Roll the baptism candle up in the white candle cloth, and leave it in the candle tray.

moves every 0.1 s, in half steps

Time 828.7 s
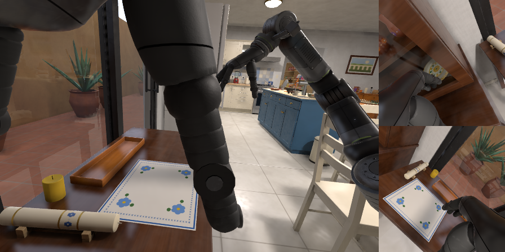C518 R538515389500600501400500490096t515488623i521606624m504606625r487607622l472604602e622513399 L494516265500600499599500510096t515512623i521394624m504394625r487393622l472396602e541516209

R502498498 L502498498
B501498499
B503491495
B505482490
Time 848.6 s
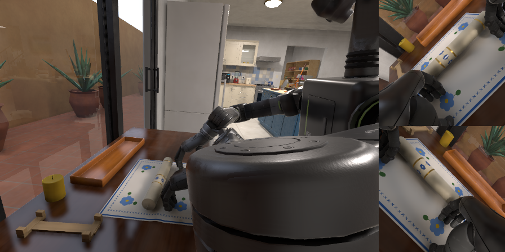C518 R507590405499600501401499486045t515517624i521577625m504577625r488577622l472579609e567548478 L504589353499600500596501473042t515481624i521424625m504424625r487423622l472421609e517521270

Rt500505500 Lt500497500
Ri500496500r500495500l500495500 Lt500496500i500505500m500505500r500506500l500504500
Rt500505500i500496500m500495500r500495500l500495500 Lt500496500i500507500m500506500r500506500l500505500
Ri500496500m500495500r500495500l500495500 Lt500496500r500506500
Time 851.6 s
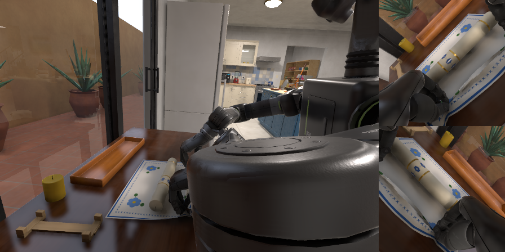C518 R507590405499600501401499486000t514541624i521548625m504547625r488547622l472549609e567548478 L504589353499600500596501473000t516456624i521447625m504454625r487453622l472451610e517521270

Rt502515495i499491496m501496498 L502502498t501487495i500506497m501503498
R502498502t502516494 L502498498
R502494502 L502494498
R502488500 L502488498t501487495e500488500
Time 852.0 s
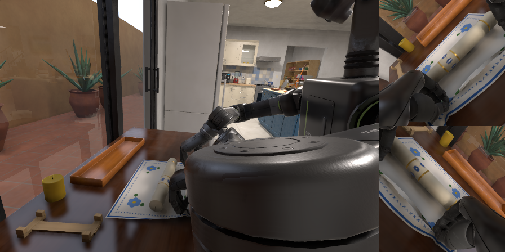C518 R507589405499600501401500486000t514543624i523549625m504547625r488547622l472549609e567548478 L504589353499600499596500473000t516454624i522445625m505454625r487453622l472451610e517521270

R502480500 L502482498e500482498
R502474498 L504476501m500503499
R502472498 L502474500
R500474498 L502474500
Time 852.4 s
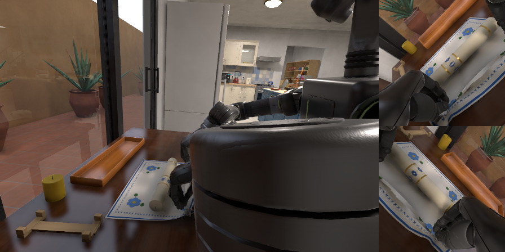C518 R507585405499600501401499486000t514543624i523549625m504547626r488547622l472549609e566546479 L504585353499600500596501473000t516453623i522445625m505455625r487453622l472451610e517518270

R500480500 L502478498
R500488500t501505499i498499499m500502499r500504500l500504500 L502486498t500491496i499507498m500498499r500496500l500497500
hold
Rt501506498i498498499m500501499 Ll500497500
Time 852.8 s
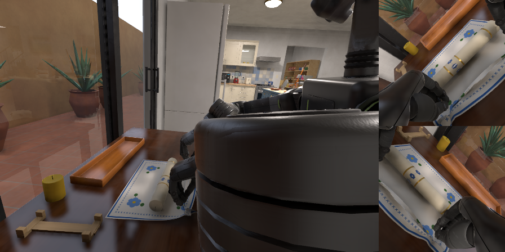C518 R507583405499600501401499486000t514543624i521551626m504550625r488550622l472552609e566545479 L504582353499600499596500473000t516452623i522444626m505453624r487450622l472448609e517517269

Rt502511496i499493498m500498499 Lt501490496i499509497
Rt502512495i499492497
Rt502510496i499492497
Rt502507498i499494498
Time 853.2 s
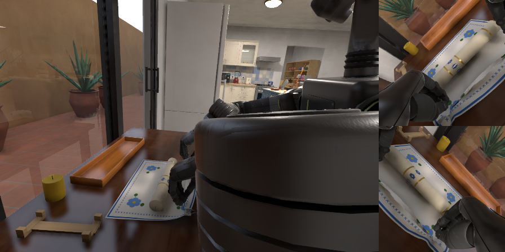C518 R507583405499600501401499486000t514544624i521551626m504550625r488551622l472553609e566545479 L504582353499600499596501473000t516452623i522444626m505453624r487449622l472447610e517517269

Rt502509497i499493498
hold
Rt502506498i499495498m500498499
hold
hold
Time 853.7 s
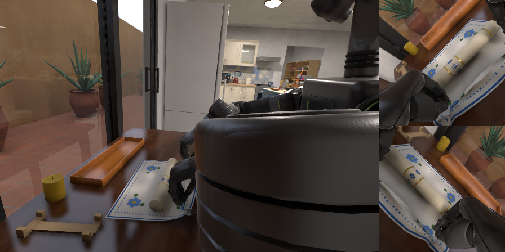C518 R507583405499600501401499486000t514544624i521552626m504550625r488551622l472553609e566545479 L504582353499600499596501473000t516452623i522444626m505453624r487449622l472447610e517517269

Rt502508497i499494498
Rt502509497
hold
Rt502507498
hold
Rt502506498i500494498
Rt502506498i500495498
hold
Ri499495498
Rt502508497i499494498
hold
Rt502508497
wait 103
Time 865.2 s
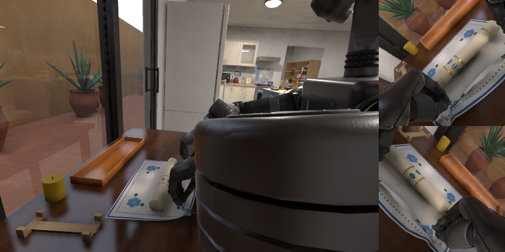C518 R507583405499600501401499486000t514544624i521552626m504550625r488551622l472553609e566545479 L504583353499600499596500473000t516452623i522444626m505453624r487449622l472447610e517517269

R504492503t502505498i500496498m500500499r500502500l500502500 L505492497t500493497i499506497m500498500r500498500l500498500
R507488507t501490501i500512502m500513501r499513501l497513502 L507488493t499510501i500494500m499490501r499486502l498488502
R510490514t501473502i500525501m499526502r499525501l499523502 L510490487t499529502i500480500m499471502r500475501l499474501
R513494518t501466501i501528501m499529502r500527500l500527500 L513496484t499538502i500477500m500466503r500473500l500472500
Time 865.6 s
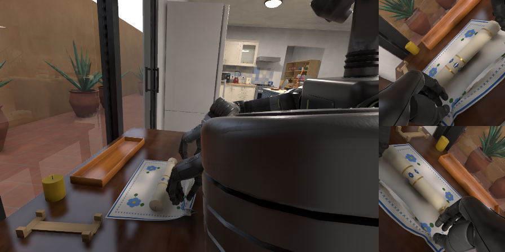C518 R508582407499600501401499486023t515529626i521567628m503567627r487568623l470570612e567544480 L505581351499600499596501473018t515467625i522433626m504436625r487432623l470430611e518516268

R517498521i499518498m500518499r501518499 L517498480i499478500m500477501r501482499
R517498523i499512498m501512498r501511499l502511498 L517498480m500487499r501489499l502489498
R514500516r500506499l501506499 L514498484m500495499
R508504511l501504499 L510504487r500497499
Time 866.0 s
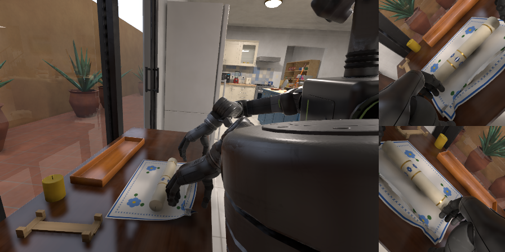C518 R511582411499600501401499486058t515510625i521584626m504584625r487584622l472585610e571543483 L508581348499600500596501473058t515490625i521416626m504417625r488416622l472414609e520517264

R503514507m500501500 L505514495
R501524504e508504503 L500524498
R502530502e506506501 L500528500
R502528500 L502528500
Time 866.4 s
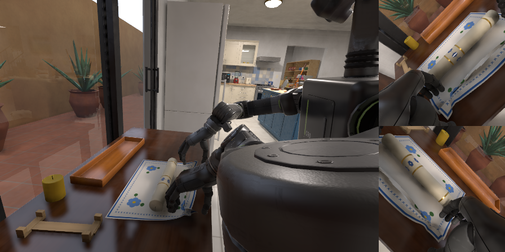C518 R511587412499600501401500486059t515510625i521584625m504584625r487585621l472587609e573544484 L508586347499600499596500473059t515490625i521416626m504416625r488416621l472414609e520519264

R502520498 L502522500
R500512500 L502514500
hold
hold
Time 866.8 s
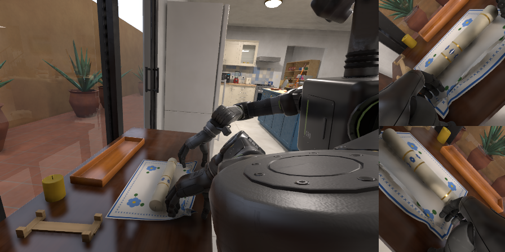C518 R511589412499600501401499486059t515510625i521584625m504584625r487585621l472587609e574546484 L508589347499600499596500473059t515490625i521416626m504416625r488416621l472414609e520521264

hold
R503498496t500503500i500498500m500497500r500497500l500497500 L502498502t500497500i500502500m500503500r500503500l500503500
R503498494t500505500i500495500m500495500r500495500l500495500 L501498504t500495500i500504500m500505500r500505500l500505500
Rm500495500r500495500l500495500 L501498504m500505500r500505500l500505500
Rt500504500i500495500m500495500r500495500l500495500 Lt500496500i500504500m500505500r500505500l500505500e495490503
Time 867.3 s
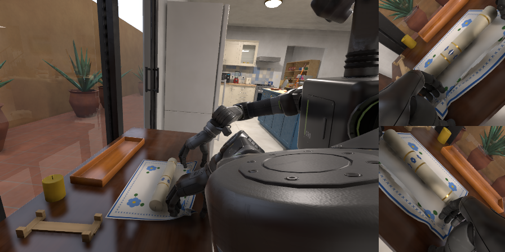C518 R511589411499600501401499486051t515514625i521580625m504579625r487580621l472581609e573546483 L508589348499600499596500473051t515486625i521419626m504421625r488421621l472419609e520521265

Rt500504500i500495500m500495500r500495500l500495500 Lt500496500i500505500m500505500r500505500l500505500
Rt500504500i500495500m500495500r500495500l500495500 Lt500496500i500505500m500505500r500505500l500505500
Rt500504500i500495500m500495500r500495500l500495500 Lt500496500i500506500m500505500r500505500l500505500
Rt500504500i500495500m500495500r500495500l500495500 Lt500496500i500506500m500505500r500505500l500505500
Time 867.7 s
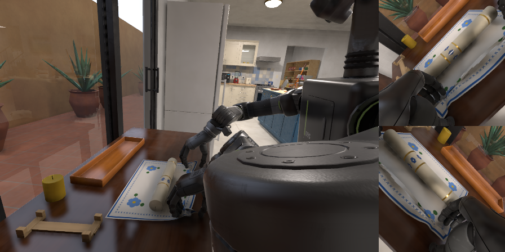C518 R511589411499600501401499486040t515518625i521574625m504573625r487574622l472575609e573546483 L508589348499600499596501473040t515482625i521426626m504427625r488427621l472425609e519520266

Rt500504500i500495500m500495500r500495500l500495500 Lt500495500i500507500m500505500r500505500l500505500
Rt500505500i500495500m500495500r500495500l500495500 Lt500495500i500507500m500505500r500505500l500505500
Rt500505500i501494500m500495500r500495500l500495500 Lt500495500i500507500m500505500r500505500l500505500
Rt500505500i501494500m500495500r500495500l500495500 Lt500495500i500507500m500505500r500505500l500505500
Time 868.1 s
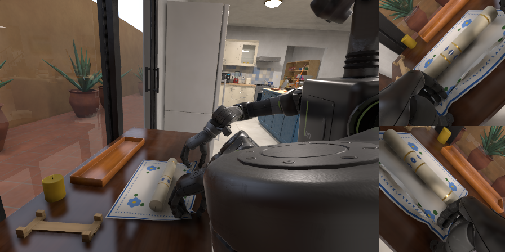C518 R511589411499600501401499486028t515523625i521567626m504567625r487568622l472569609e573546483 L508589348499600499596500473027t515476625i521434626m504433625r488433621l472431609e519520266

R502494500t500505500i500494500m500495500r500495500l500495500 L502494500t500494500i500507500m500505500r500505500l500505500
R500490500t500505500i500494500m500495500r500495500l500495500 L502488500t500494500i500507500m500505500r500505500l500505500
R500482500t500506500i500494500m500495500r500495500l500495500 L500482500t500494500i500507500m500505500r500505500l500505500
R498478500t500506500i500494500m500495500r500495500l500495500 L498478500t500494500i500507500m500505500r500505500l500505500
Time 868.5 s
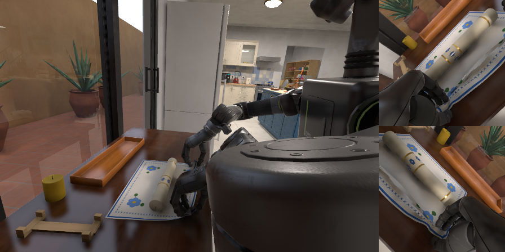C518 R511587411499600501401499486016t516530625i521560626m504561625r487562622l472563609e573546483 L508587348499600499596500473013t515469625i521443626m504439625r488439622l472438609e519519265

R498476500t499505500i500494500m500495500r500495500l500495500 L496476499t500494499i500507499m500505500r500505500l500505500
R498478500t499506500i500494500m500495500r500495500l501495500 L496476499t500494500i500508499m500505500r500505500l500505500
R500484500t500506500i500494500m500495500r500495500l501495500 L498484500t500494500i500507499m500505500r500505500l501505500
Rt500506500i500493500m500495500r500495500l500495500 Li500505499m500505500r500505500l501506500
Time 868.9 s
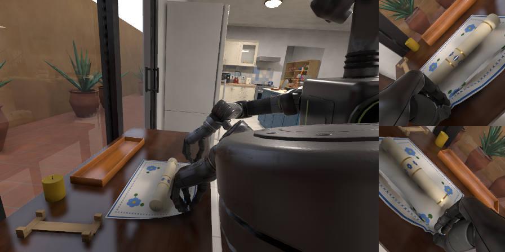C518 R510584411499600501401499486002t515536625i521553626m504555626r487555622l473557609e572544483 L507583348499600499596500473001t515463625i521450626m504445626r488445622l472444609e520517265

Rt500506500i500493499m500495500r500495500l500495500 Lt500494500i500504499m500505500r500505500l500506500
Rt500506500i500498500l500497500 Lt500492500m500505500r500505500l500505500
Rt501507498i499495498m500498499r500494500l500495500 Lt500492499m500506500r500505500l500504500
Rt501512495i499492497m500497498 Li500503499m500501499r500504500
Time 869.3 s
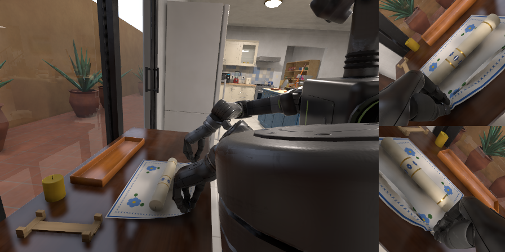C518 R510584411499600501401499486000t514540625i521549625m504551625r487550622l472551609e572544483 L507583348499600499596500473000t515461626i522448626m504451626r488451622l472450609e520517265

Rt502516494i499490496m500495498 Lt501490496i499507497m500502498
Lt501484494i499510496m500503498
Lt501481493i498512495m500505498
Ri498491496
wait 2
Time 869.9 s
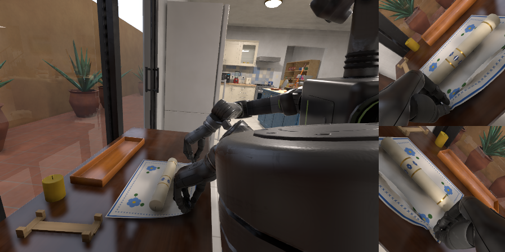C518 R510584411499600501401499486000t513543624i521549625m504550625r487547622l472549609e572544483 L507583348499600499596500473000t514460625i521448626m503451625r488453622l472451609e520517265

hold
Ri499490496
hold
R498490502 L496490497
R489474506 L489472494
R476458511500500498500 L475456492500500498500
R462450511499500496500 L463450492501500494500
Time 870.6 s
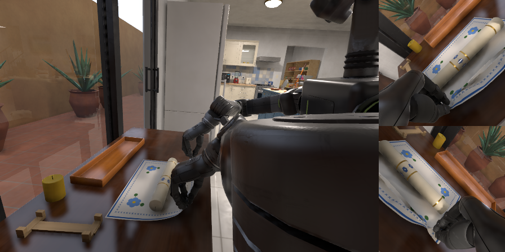C518 R508580412500600501401500486000t513543624i522549625m504550625r487547622l472549609e571542483 L505579347500600499596500473000t514460625i521448626m503451625r488453622l472451609e521515263

R448452511499500490500 L446454494499500490500
R436462511498500484500 L434466496498500484500
R430478510499500478500e450472468 L427482499499500478500e497480510
R428494510499500478500 L427494501500500476500e489486517
